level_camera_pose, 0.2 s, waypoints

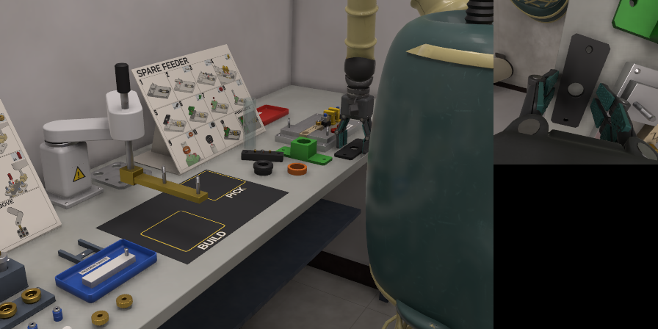R 313 582 1545, 0 100 0, -83 0 56, 70. Base. Camera 1449, 0 38 92, 100 0 0
R578645636500600500417500556070 B500500500

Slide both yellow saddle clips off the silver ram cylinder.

R578641637500600500417500556070
